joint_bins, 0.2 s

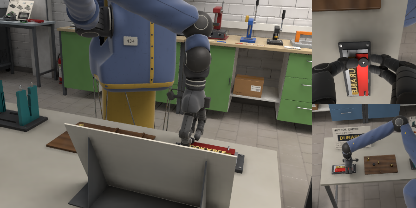R joints 115 13 -121 95 -63 22 30, 787 28 916, 0 0 -100, -78 62 0, 25, tips 0 -25 158, 15 23 160, -15 23 160. Torso joints 606. Base. Camera 1599 -322 1358, -90 26 -35, 26 97 4

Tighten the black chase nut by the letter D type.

128 128 128 128 128 128 129 26 128 131 128 128 125 128 128 125 128 128 128 128 128
